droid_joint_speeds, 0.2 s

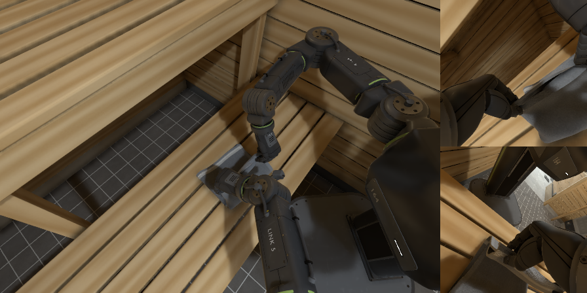R joints 81 78 -84 126 112 -79 -83, 345 -255 121, 18 -10 -98, -58 79 -18, 4, tips 12 24 105, 19 40 105, 2 39 106, -11 38 102, -23 39 92. L joints 96 6 -105 101 50 -51 69, 471 -160 124, 10 -9 -99, -71 70 -13, 2, tips 12 -29 106, 17 -43 106, 4 -43 106, -11 -39 103, -24 -40 92. Torso joints 347. Camera 520 92 756, -5 -52 -85, -100 8 1

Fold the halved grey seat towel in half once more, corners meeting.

[-0.13, 0.00, -0.06, -0.13, -0.12, 0.08, -0.18, 1.00, 0.000, 0.000, 0.000, 0.000, 0.000, 0.000, 0.000, 0.000, 0.000, 0.000, 0.000, 0.000, 0.000, 0.000, 0.000, -0.15, -0.12, -0.03, -0.21, -0.10, 0.06, -0.03, 1.00, 0.000, 0.000, 0.000, 0.000, 0.000, 0.000, 0.000, 0.000, 0.000, 0.000, 0.000, 0.000, 0.000, 0.000, 0.000, 0.000]
